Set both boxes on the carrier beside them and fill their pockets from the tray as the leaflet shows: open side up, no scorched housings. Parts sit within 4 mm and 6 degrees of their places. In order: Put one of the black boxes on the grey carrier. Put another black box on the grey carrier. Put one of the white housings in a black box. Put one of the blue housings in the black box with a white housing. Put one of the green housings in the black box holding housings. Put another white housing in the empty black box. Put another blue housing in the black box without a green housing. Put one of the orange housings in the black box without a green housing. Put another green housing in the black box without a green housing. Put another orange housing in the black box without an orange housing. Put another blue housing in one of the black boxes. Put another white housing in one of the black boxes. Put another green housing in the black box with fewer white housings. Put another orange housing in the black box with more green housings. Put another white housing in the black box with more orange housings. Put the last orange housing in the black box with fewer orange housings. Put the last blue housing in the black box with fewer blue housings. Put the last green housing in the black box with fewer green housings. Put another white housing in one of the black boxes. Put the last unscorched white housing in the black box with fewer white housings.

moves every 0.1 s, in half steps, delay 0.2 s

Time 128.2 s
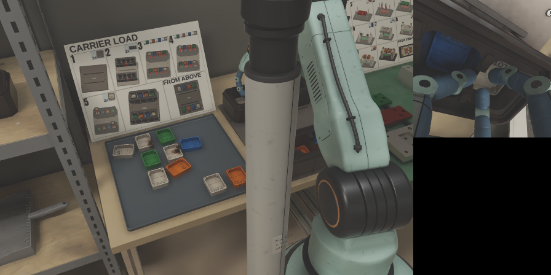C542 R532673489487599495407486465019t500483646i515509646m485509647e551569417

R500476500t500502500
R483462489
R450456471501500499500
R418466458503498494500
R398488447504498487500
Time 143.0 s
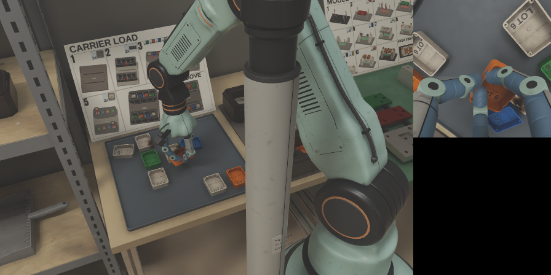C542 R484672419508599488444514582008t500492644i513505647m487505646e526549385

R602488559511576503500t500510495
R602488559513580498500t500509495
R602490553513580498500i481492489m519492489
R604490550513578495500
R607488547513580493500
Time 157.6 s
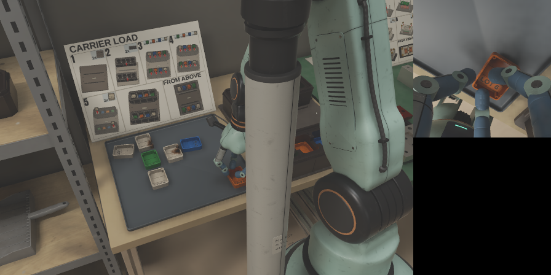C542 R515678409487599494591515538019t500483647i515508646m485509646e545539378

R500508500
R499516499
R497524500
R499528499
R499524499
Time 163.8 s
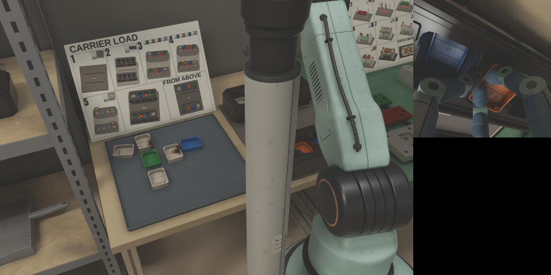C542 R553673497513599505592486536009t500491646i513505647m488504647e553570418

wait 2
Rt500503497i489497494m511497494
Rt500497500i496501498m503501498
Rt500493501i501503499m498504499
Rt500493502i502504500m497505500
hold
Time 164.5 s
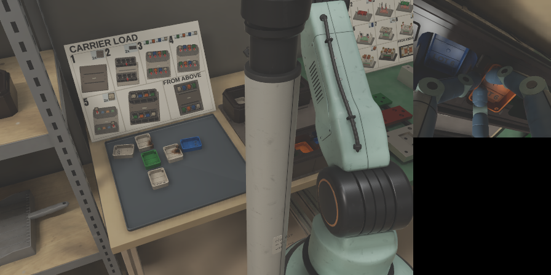C542 R553673497513599505592486535010t500490645i513505647m487504647e553570418

R500498500
R499486499t500497500
R496472496t500498500
R477458481500496500500t500499500
R454454461499490501500t500501500
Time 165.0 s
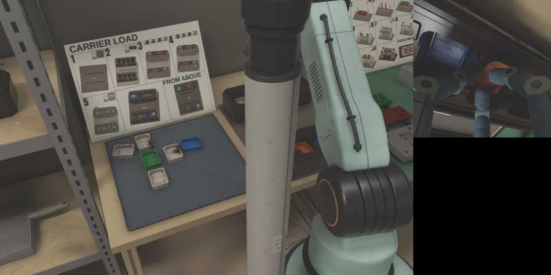C542 R553672497513599505593486535019t500483647i515509647m485509647e553569418

R432470444499472504500t500501500
R416490431496454507500
R413502423492442509500
R415506421490436510500
R413508423487432510500
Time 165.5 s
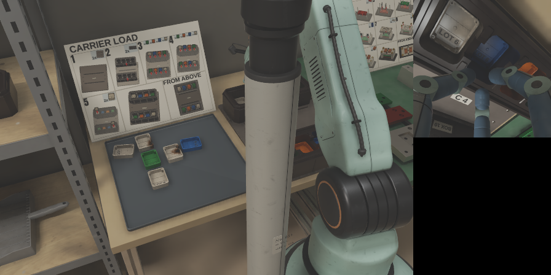C542 R539663486509599506584489554019t500483647i515509647m485509647e549558408

R413508423486432509500
R413508423487432507500
R415504424486434506500m501500500
R413504426485434505500
R412508427484434502500
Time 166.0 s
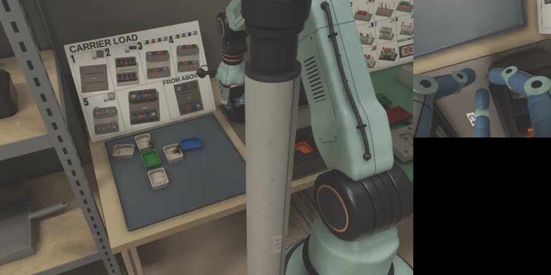C542 R515665464500600499537501593019t500483647i515509647m485509647e542553399

R414516431486440500500
R421526435489452500500
R442540450493470502500
R464550468497488500500
R481542485
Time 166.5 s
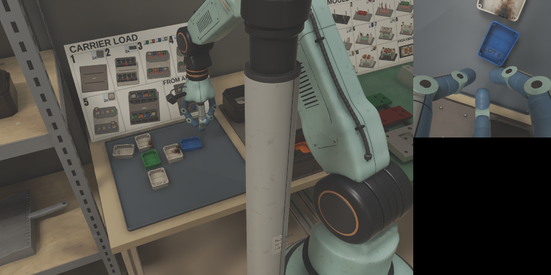C542 R492669445503599487482513597019t500483647i515509647m485509647e530555396

R493528496
R500512500
hold
hold
R500508500t500499500i501500500m499500500
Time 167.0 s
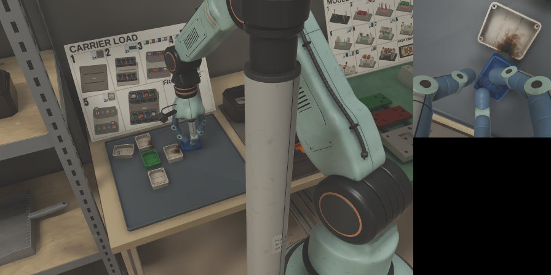C542 R487678440504599486476515596019t500483647i515509647m485509647e525559398

R500518500
R501526501
R501528501
R500524500
R500516500
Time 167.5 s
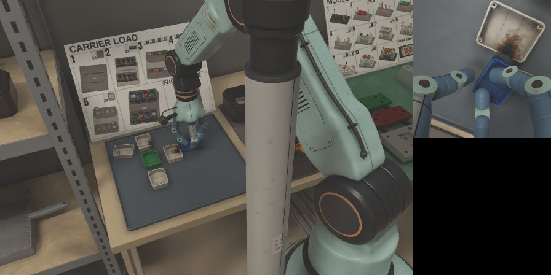C542 R487681440504599486476515596020t500482647i516509647m485509647e525560399

hold
Ri502501501
Rm497501501
Ri503502501m496501501
Rt500505500i498499501m502498501
hold
R500502500t500505500i501501501m503498501
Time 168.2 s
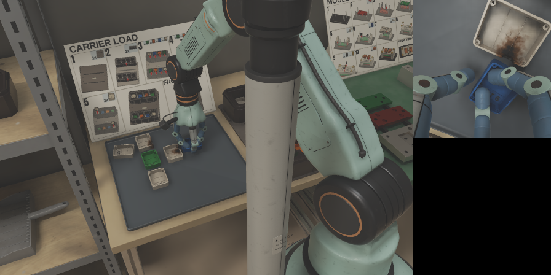C542 R487684441504599486476514596018t500482647i514508646m487508646e524562400

Rt500505500m499501500
Rt500505500
Rt500505500
Rt500504498i494496497m507496497
Rt500512492i483490490m518489489
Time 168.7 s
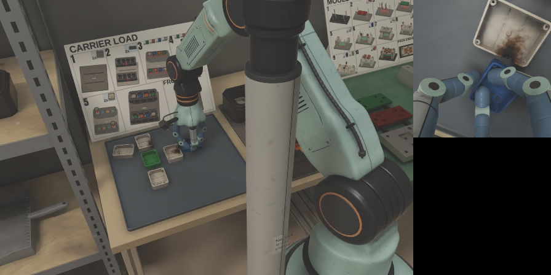C542 R487684440504599486476514596012t500490647i514508647m487508647e524562400

Rt500520486i474484481m527484480
Rt500522485i471484478m529483477
Ri471485479m529485478
Rt500520487
R500500500
R500490500
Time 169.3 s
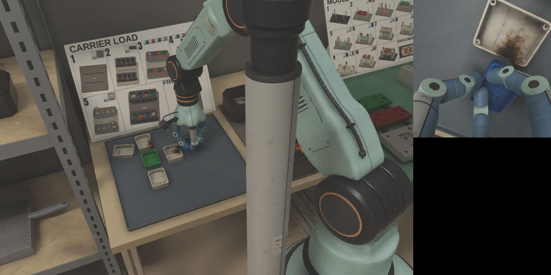C542 R487684441504599486476514596009t500492645i514506646m488505646e524562400

R501478499
R500470500
R499468499
R499480499
R500492500
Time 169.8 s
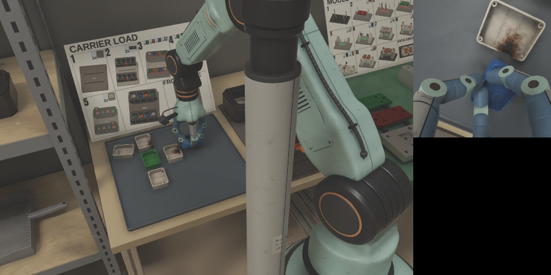C542 R487680441504599486476514596008t500493645i514505646m488505646e525560398

hold
hold
R501488501t500517489i473487481m528486480
R509472503500502500500t500515491i475488484m525487483
R534454513501516501500t500513492i477489485m523488484
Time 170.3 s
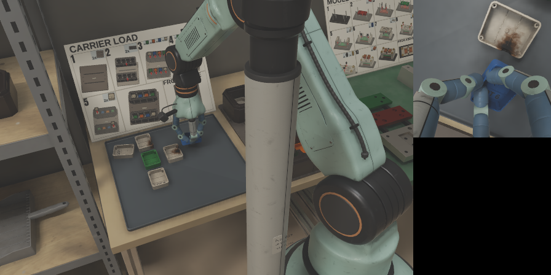C542 R487677440504599486476515596008t500493645i514505646m488505646e526559397

R564448525507532501500t500512493i479490487m522489486
R590460536510550501500i480491487m521490486
R601478542511564500500t500511493i480491488m520490487
R606488543514570497500t500511494i481491489m520490488
R606488543514572494500t500510494i481492489m519491488
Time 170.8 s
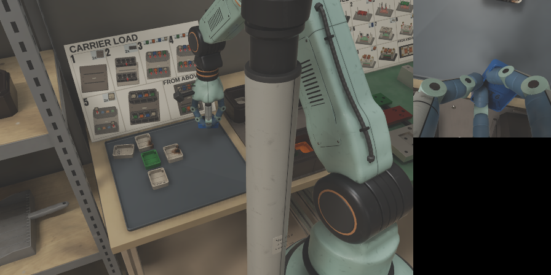C542 R503666447499600491505509599008t500493645i514506646m488505647e535551394

R601488544513572493500
R596490553514570491500i482492489
R584494572513572490500m519491489
R561496589511572488500
R535498602507564487500
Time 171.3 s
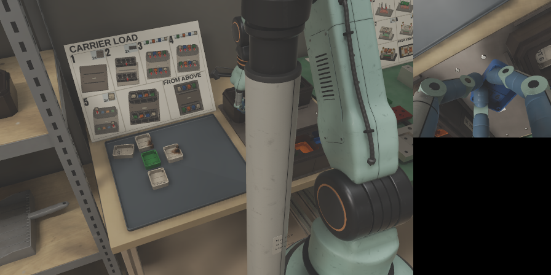C542 R530664460502600503566496575008t500492645i514506646m488505647e547546393

R515500609505554489500
R504508598505534491500
R502514576504514496500
R501516548
R501516523
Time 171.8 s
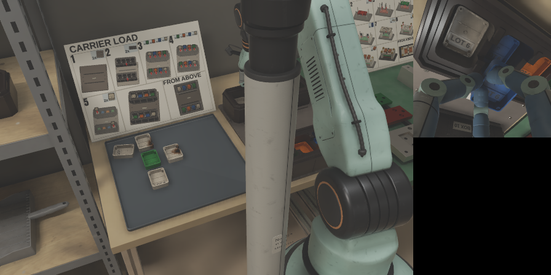C542 R538664484512599504592487537008t500492645i514506646m488505647e547559407

R500512508
hold
hold
hold
R497514500
R497526500
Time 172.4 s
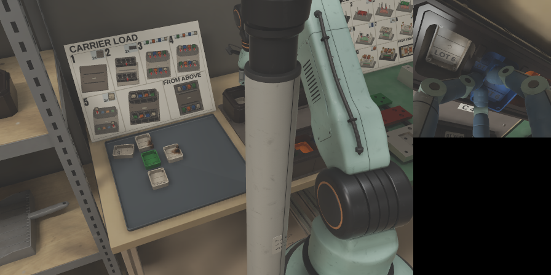C542 R538667491513599505592486536008t500492645i514506646m488505647e547564413

R499530501
R500524500
R500514500
hold
hold
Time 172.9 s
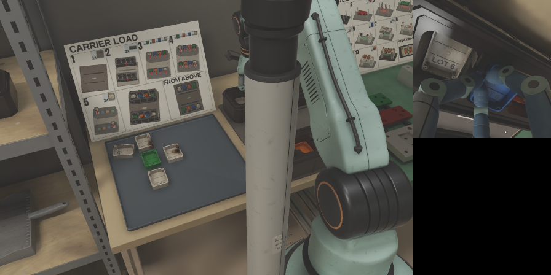C542 R538672491513599505592486536008t500492645i514506646m488505647e546567414

hold
Rt500508495i484493491m516492490
Rt500501498i490497495m509496494
Rt500493501i498501499m500501499
Rt500491502i501503500m497504500
Rt500492502i501504501
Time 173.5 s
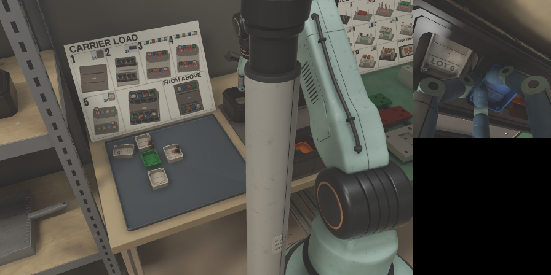C542 R538673491513599505592486536009t500491645i514505646m488505646e546567415

Ri502504501m497504501
R500492500i501501500m499501500
R500478500
R486464489
R463458473t500501500
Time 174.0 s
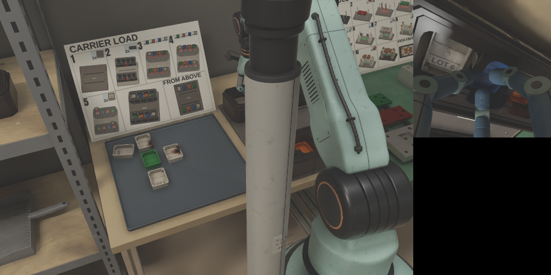C542 R538672491513599505592486536020t500482647i515509647m485509647e546567414

R437466453497500503500
R415486438497500506500
R406504430497500509500
R404508427496500510500
R402508426495500511500
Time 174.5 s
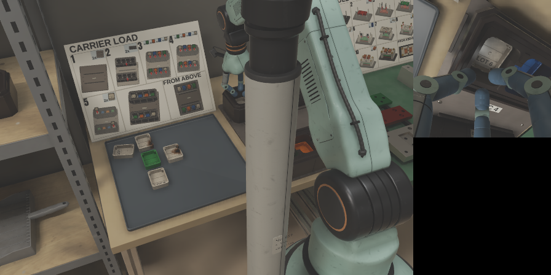C542 R522664480510599505593489536019t500483647i515509646m485509646e542560407

R405506429495500511500
R408506426493500513500
R408506426493500513500
R408506426495500511500
R405508426495500511500
